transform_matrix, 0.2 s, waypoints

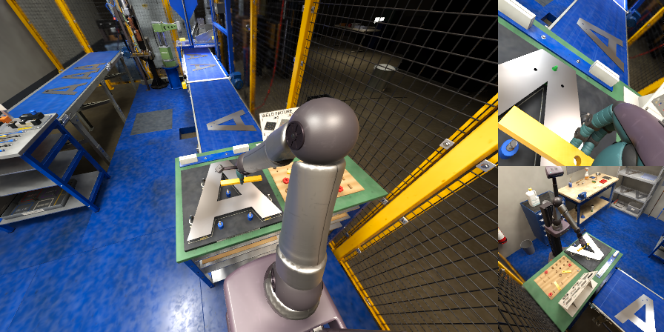R 516 18 140, -4 1 -100, 99 -13 -4, 20, tips 15 28 124, 24 63 126, 5 63 125, -10 43 56, -22 42 51. Base. Camera 19 130 765, 66 -20 -72, -29 -96 0
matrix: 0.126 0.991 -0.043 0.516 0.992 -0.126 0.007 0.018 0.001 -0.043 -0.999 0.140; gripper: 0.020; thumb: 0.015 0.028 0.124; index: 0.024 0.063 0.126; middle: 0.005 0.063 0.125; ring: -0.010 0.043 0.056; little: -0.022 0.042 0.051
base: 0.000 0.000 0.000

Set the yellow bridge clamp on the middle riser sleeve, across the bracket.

matrix: -0.013 0.999 -0.042 0.521 1.000 0.014 0.008 0.083 0.009 -0.042 -0.999 0.128; gripper: 0.005; thumb: 0.018 0.057 0.113; index: 0.021 0.047 0.120; middle: 0.005 0.050 0.119; little: -0.021 0.042 0.051
